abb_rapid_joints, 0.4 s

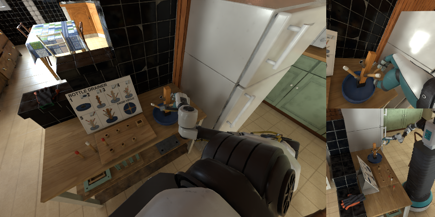R joints -33 52 129 -24 -68 103, 373 -431 269, 49 -16 -85, 53 -73 44, 36, tips 15 21 124, 24 72 125, 6 72 125, -10 40 65, -21 38 58. Torso joints 457. Base. Head -42 48. Camera 47 -59 778, 50 -44 -75, -67 -75 0
MoveAbsJ [-32.8,52.0,128.9,-24.0,-67.9,103.3], vmax, fine, tool0;
g_MoveTo 36.2;
Set_thumb [15.4,21.2,124.4];
Set_index [23.7,72.5,125.3];
Set_middle [6.1,72.4,125.1];
Set_ring [-10.1,40.3,65.2];
Set_little [-20.9,38.3,57.6];
Set_torso [457.3];
Set_base [0.0,0.0,0.0];
Set_head [-41.7,48.3];

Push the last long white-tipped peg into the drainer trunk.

MoveAbsJ [-25.1,40.8,130.4,-13.9,-60.1,72.1], vmax, fine, tool0;
g_MoveTo 36.4;
Set_thumb [15.6,21.1,124.4];
Set_middle [6.1,73.1,125.0];
Set_ring [-10.1,40.0,66.0];
Set_little [-21.0,38.8,58.9];
Set_base [0.0,0.2,0.0];
